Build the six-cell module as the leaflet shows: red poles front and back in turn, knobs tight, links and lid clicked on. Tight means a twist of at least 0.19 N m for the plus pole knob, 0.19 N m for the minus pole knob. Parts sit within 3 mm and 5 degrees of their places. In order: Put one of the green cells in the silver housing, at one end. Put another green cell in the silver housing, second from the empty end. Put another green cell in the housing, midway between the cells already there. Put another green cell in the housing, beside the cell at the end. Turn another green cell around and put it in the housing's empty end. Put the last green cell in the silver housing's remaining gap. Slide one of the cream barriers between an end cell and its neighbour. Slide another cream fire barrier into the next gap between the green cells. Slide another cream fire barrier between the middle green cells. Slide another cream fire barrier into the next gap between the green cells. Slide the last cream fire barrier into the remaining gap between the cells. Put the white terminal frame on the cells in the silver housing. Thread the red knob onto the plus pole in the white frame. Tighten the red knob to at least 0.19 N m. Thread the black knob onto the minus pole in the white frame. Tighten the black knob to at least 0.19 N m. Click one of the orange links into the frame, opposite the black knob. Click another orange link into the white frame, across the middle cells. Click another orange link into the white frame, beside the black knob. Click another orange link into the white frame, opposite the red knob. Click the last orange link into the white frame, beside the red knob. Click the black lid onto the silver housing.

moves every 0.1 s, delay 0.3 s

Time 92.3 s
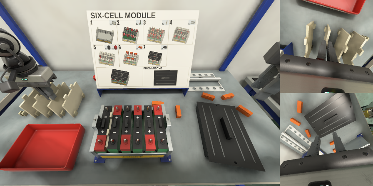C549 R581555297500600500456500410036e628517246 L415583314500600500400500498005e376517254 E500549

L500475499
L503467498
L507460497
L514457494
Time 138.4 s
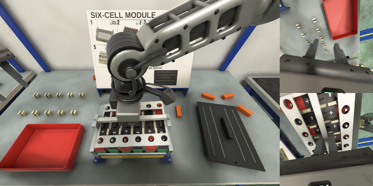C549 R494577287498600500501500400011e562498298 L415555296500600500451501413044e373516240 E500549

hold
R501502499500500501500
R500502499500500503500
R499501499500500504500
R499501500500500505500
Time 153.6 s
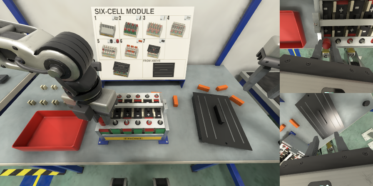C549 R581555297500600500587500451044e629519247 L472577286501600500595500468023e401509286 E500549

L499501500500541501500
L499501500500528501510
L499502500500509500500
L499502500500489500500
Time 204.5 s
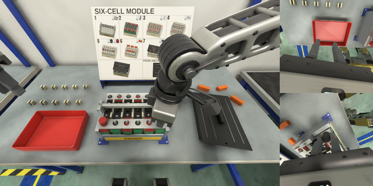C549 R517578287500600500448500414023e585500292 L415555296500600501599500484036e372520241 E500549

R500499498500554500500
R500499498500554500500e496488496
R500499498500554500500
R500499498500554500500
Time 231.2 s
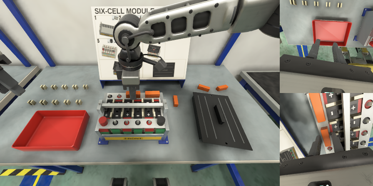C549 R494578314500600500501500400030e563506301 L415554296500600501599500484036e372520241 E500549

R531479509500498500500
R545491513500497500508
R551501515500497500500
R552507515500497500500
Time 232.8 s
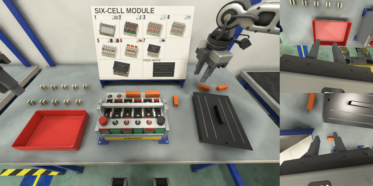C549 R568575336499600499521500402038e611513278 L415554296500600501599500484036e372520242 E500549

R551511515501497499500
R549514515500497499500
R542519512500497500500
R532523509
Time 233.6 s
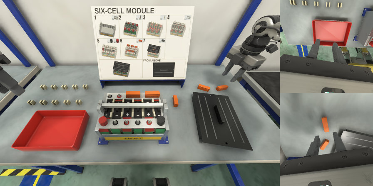C549 R606587347499600500530500404038e614521276 L415554296500600501599500484036e372520241 E500549

hold
hold
hold
R499510500500501500500
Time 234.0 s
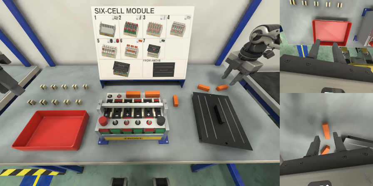C549 R608592348500600500530500405038e613524277 L415554296500600501599500484036e372520241 E500549

R498519500500503500500
R499522500500503500500
R500519500
R500514499
R500508500
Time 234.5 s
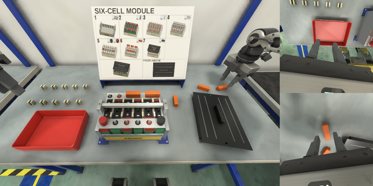C549 R608597348500600500527500404038e613526278 L415554296500600501599500484036e372520241 E500549

R500505500
R499503500
hold
R500500500
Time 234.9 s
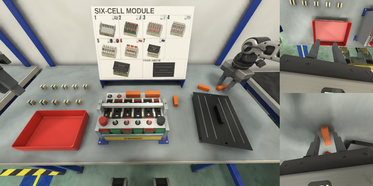C549 R608603348500600500526500404038e612528279 L415554296500600501599500484036e372520242 E500549

R500500500500500500462
hold
hold
hold
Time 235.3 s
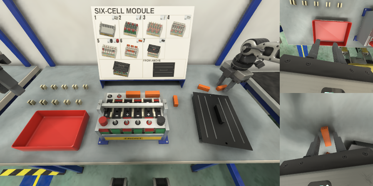C549 R608603348500600500526500404038e612528279 L415554296500600501599500484036e372520242 E500549

R500499500
R500492500e500493500 Le500500500
R500483500
R499477500
R498473498
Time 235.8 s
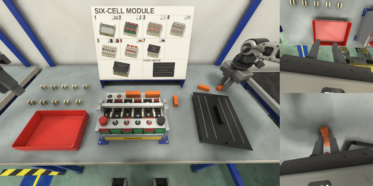C549 R608603348500600500526500404017e612528279 L415554296500600501599500484036e372520242 E500549

R489467493500501500500
R479464488500502500500
R469467482500503500500
R461473478499503500500
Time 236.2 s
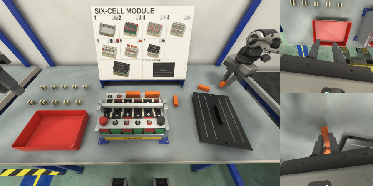C549 R607594348500600500526500404017e614523277 L415554296500600501599500484036e372520241 E500549

R456480475499503500500
R454485474499503500500e501490496
R454489473499503501500e500490497
R453491473500503501500
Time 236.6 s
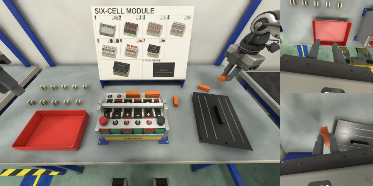C549 R592578339500600500522500403017e617517271 L415554296500600501599500484036e372520242 E500549

R452492473500504500500
R452491473499504500500
R452491473499504501500
R453491473500504501500e486488513
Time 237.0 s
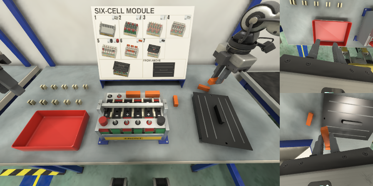C549 R572573327501600501517501402017e617513271 L415554296500600501599500484036e372520242 E500549

R453492473500503501500e482486516
R453492473499503501500e479486518
R453491473499504500500
R452491473500504500500
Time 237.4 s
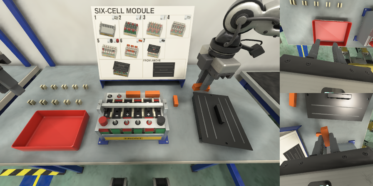C549 R551569315500600501511501401017e610508277 L415554296500600501599500484036e372520242 E500549

R453491473500503501500
R454492473500503501500
R453494473500503500500e457483518
R454498474500502500500e455485516
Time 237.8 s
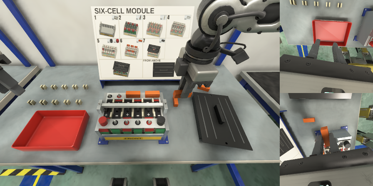C549 R530566302501600500506500400017e597501286 L415554296500600501599500484036e372520242 E500549

R461506478499502501500e461492513
R471514483
R484516491
R493514497
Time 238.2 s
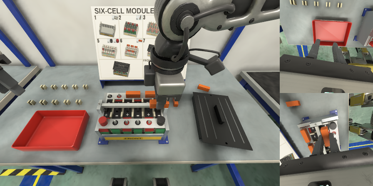C549 R512564292501600501503501400017e583496292 L415554296500600501599500484036e372520242 E500549

R498509499
hold
hold
hold
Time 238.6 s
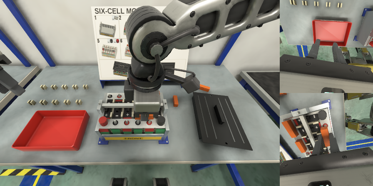C549 R503571287500600499502499400017e573498296 L415554296500600501599500484036e372520241 E500549

R500503501
R500507501
R500509500
R500508499
R500507500
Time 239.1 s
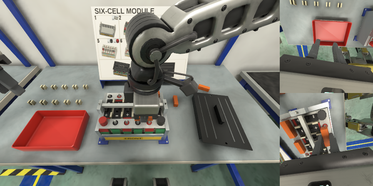C549 R503572287500600500502500400017e573498296 L415554296500600501599500484036e372520242 E500549

R500506500
R500505500
R500505500501500500500
R500505500
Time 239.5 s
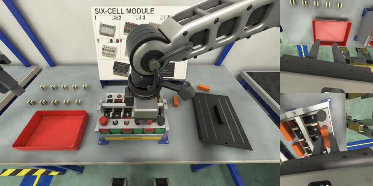C549 R503575287500600499502499400017e572500297 L415554296500600501599500484036e372520241 E500549

R500505500
R500505501
R500507501
R500509501
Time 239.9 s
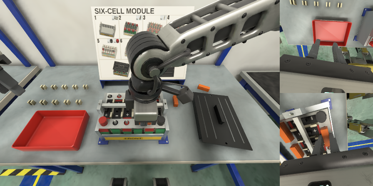C549 R504578287500600500502500400017e571501297 L415554296500600501599500484036e372520242 E500549

R500510500
hold
R500509501
R500503501
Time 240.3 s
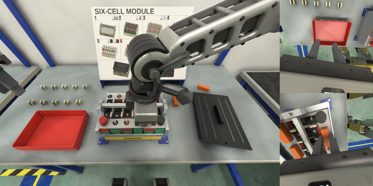C549 R503578287500600501502501400017e571501298 L415554296500600501599500484036e372521242 E500549

R500498501
R500496501
hold
hold
hold
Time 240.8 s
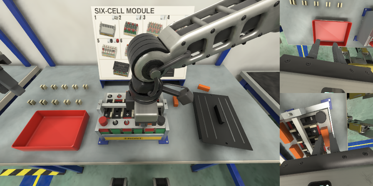C549 R504578287500600500502500400017e572501297 L415554296500600501599500484036e372520241 E500549

R500500500
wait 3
R500500500500500500513
hold
hold
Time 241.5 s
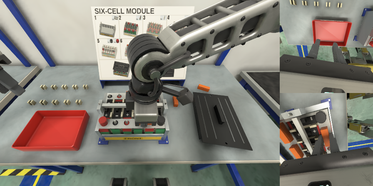C549 R504578287500600500502500400017e572501297 L415554296500600501599500484036e372520242 E500549

hold
hold
R500492500
R500483501
R505476505500499500500
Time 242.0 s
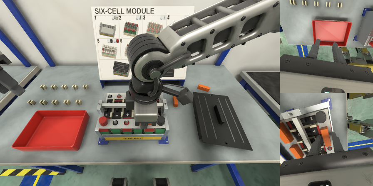C549 R504578287500600500502500400030e572501297 L415554296500600501599500484036e372520241 E500549

R512472509500496500500
R524479517500492500500
R535491526500489500540
R541502531499487499540
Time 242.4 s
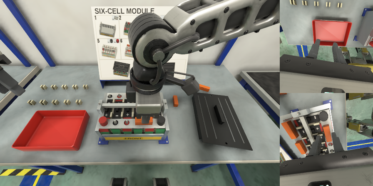C549 R505570288500600500503500400030e574498296 L415554296500600501599500484036e372520242 E500549

R542507532500485499531
R541509531500483500500e533515485
R541510530500482500500e529512484
R541510530500482499500e525514486
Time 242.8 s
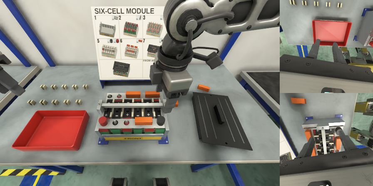C549 R523567302500600500524500403072e593503289 L415554296500600501599500484036e372520241 E500549

R541510531501482499500e521514487
R540510531501482500500
R540510530500482500500
R541510531500482499500
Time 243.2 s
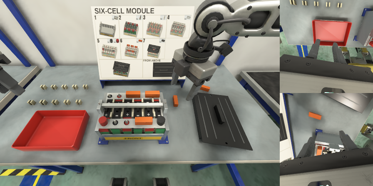C549 R541571315500600500549500413072e605509283 L415554296500600501599500484036e372520241 E500549

R541510531500482499500
R541509531501483500500
R541510531501484500500
R540513530500485500500
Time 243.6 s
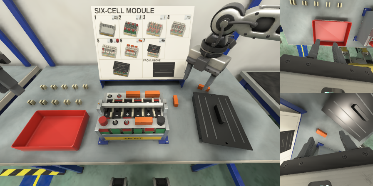C549 R559576329500600499571500429072e610514279 L415554296500600501599500484036e372520242 E500549

R538516529500486499500e497505504
R532520524501490499500
R523523519501493500500
R513522511
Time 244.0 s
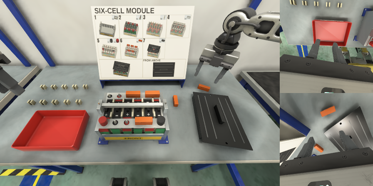C549 R577582342500600499585500447072e611518280 L415554296500600501599500484036e372520242 E500549

R506518505
R502510502
hold
R499500500
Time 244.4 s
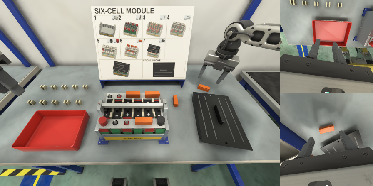C549 R584591348499600500588500453072e609523282 L415554296500600501599500484036e372520241 E500549

hold
R500501500
R500508500500498500500
R499517499500497500500
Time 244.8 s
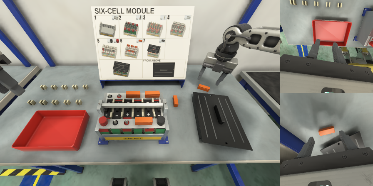C549 R584592348500600500588500453072e609523282 L415554296500600501599500484036e372520242 E500549

R499521499500497500500
R499521499
R500516500
R500509500
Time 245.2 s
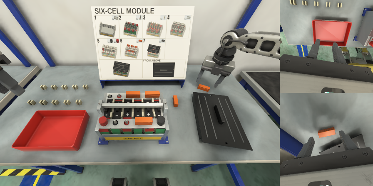C549 R584597348500600500589500455072e609524282 L415554296500600501599500484036e372520242 E500549

R500505500
R500503500
hold
hold
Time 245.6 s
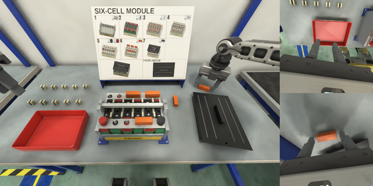C549 R584603348500600500590500456072e608528283 L415554296500600501599500484036e372520242 E500549

R500500500500500500460
R500500500500500500460
R500500500500500500460
R500500500500500500490
R500497500500500500490
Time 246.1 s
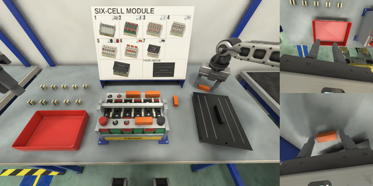C549 R584603348500600500590500456061e608528283 L415554296500600501599500484036e372520242 E500549

R500491500500500500490
R500483500
R499478499
R494475498500499500500
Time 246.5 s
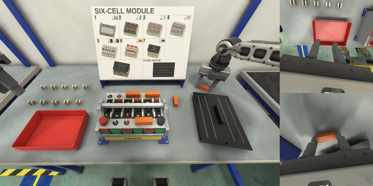C549 R584602348500600500590500456053e608527283 L415554296500600501599500484036e372520241 E500549

R484471496500498500500
R473471492500496500500
R463476488499495500500e494485504
R456481486499495500500
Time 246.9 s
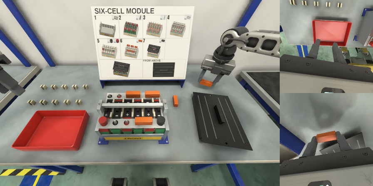C549 R582592347500600500590500457053e609524282 L415554296500600501599500484036e372520241 E500549

R453485486500495500500
R452488486500494500500
R452489485500493500500
R452488485500493500500
